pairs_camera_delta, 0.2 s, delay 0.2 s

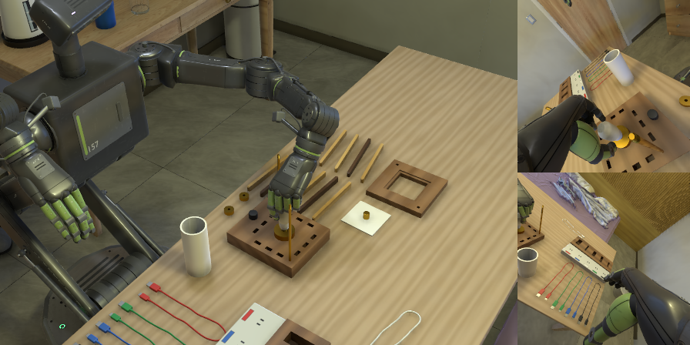R -353 80 1208, 3 77 64, 80 36 -47, 96, tips 15 -12 123, 21 106 124, 4 106 125, -13 107 122, -28 104 102. L 58 82 1485, 3 77 64, 64 -50 58, 26, tips 15 -18 124, 15 -75 125, 7 -44 74, -10 -40 66, -21 -39 60. Base. Camera 1128, -3 -77 -64

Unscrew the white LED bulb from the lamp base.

R: position x=-1 y=+0 z=+0 rotation rx=+0.0 ry=+0.0 rz=-0.1 | L: position x=-1 y=+0 z=-1 rotation rx=+0.1 ry=+12.3 rz=+9.8 grip=-1 thumb thumb_x=+0 thumb_y=+0 thumb_z=+0 index index_x=+0 index_y=+0 index_z=+0 middle middle_x=+0 middle_y=+0 middle_z=+0 little little_x=-1 little_y=-1 little_z=-1 | base forward=+0 left=+0 turn_left=+0.0
